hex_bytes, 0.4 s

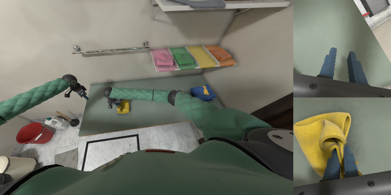R -255 796 466, 15 99 3, -98 15 -15, 9. L -523 701 491, 5 100 1, -75 3 66, 22. Base. Head -9 54. Camera 1602, 0 82 58, 100 -1 0

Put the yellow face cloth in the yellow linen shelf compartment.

7F86615A26CB7B78B7F5D7FF800801800800800CBC800800800800800
